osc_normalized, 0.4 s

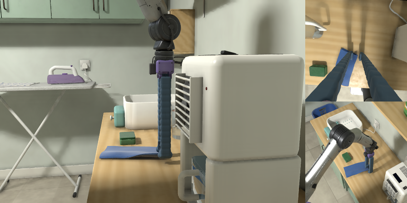R 236 -718 41, 0 1 -100, -100 5 0, 34. Camera -682 -554 357, 98 -13 -16, -14 -99 -1

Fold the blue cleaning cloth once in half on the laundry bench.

[-0.115, 0.064, 0.405, 0.000, 0.000, 0.000, 0.64]
